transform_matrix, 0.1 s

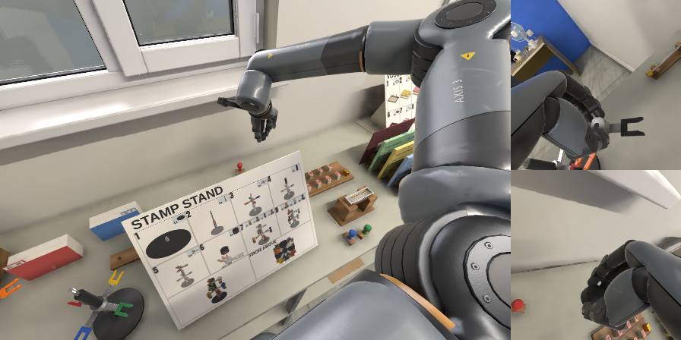R 610 -341 198, 0 0 -100, 61 -79 0, 21, tips 17 28 123, 25 67 124, 6 65 124, -14 43 57. L 445 351 185, -4 1 -100, 98 -21 -5, 17, tips 16 -29 123, 25 -63 124, 6 -62 124, -14 -43 56. Base. Camera 121 -40 620, 61 -35 -72, -49 -87 0
right matrix: 0.789 0.615 0.001 0.610 0.615 -0.789 0.000 -0.341 0.001 0.001 -1.000 0.198; gripper: 0.021; thumb: 0.017 0.028 0.123; index: 0.025 0.067 0.124; middle: 0.006 0.065 0.124; ring: -0.014 0.043 0.057
left matrix: 0.213 0.976 -0.044 0.445 0.977 -0.213 0.008 0.351 -0.001 -0.045 -0.999 0.185; gripper: 0.017; thumb: 0.016 -0.029 0.123; index: 0.025 -0.063 0.124; middle: 0.006 -0.062 0.124; ring: -0.014 -0.043 0.056
base: 0.000 0.000 0.000

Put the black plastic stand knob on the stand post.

right matrix: 0.783 0.622 0.001 0.609 0.622 -0.783 0.000 -0.319 0.001 0.001 -1.000 0.211; gripper: 0.006; thumb: 0.019 0.042 0.119; index: 0.024 0.060 0.123; middle: 0.006 0.058 0.121; ring: -0.013 0.043 0.057
left matrix: 0.322 0.945 -0.051 0.439 0.947 -0.321 0.018 0.336 0.001 -0.054 -0.999 0.203; gripper: 0.002; thumb: 0.018 -0.043 0.119; index: 0.024 -0.056 0.122; middle: 0.006 -0.055 0.121
